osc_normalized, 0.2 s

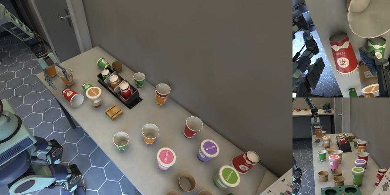R 372 203 120, 4 -44 -90, 99 10 0, 88. Base. Camera 175 -659 915, 49 40 -78, 69 -72 6

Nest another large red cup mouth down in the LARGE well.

[0.005, -0.017, -0.092, 0.000, 0.000, 0.000, -0.27, 0.000, 0.000, 0.000]
